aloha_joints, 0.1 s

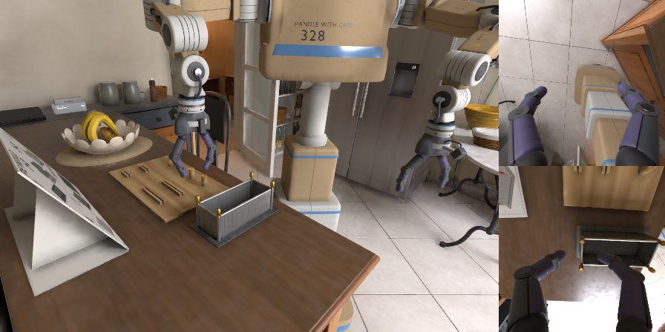R joints 80 51 -97 83 -74 -5 -11, 400 -408 182, 1 0 -100, -68 73 -1, 50, tips 0 -34 146, 0 33 146. L joints 81 20 -112 82 -64 -6 -110, 398 203 131, 0 0 -100, 13 -99 0, 113, tips 0 65 146, 0 -65 147. Torso joints 700. Base. Camera 1036 -315 481, -91 6 -42, 6 100 3
[1.407, 0.350, -1.950, 1.428, -1.116, -0.100, -1.920, 0.89, 0.000, 0.065, 0.146, 0.000, -0.065, 0.147, 1.393, 0.897, -1.687, 1.448, -1.296, -0.088, -0.201, 0.40, 0.000, -0.034, 0.146, 0.000, 0.033, 0.146, 0.700, 0.000, 0.000, 0.000]

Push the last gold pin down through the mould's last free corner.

done
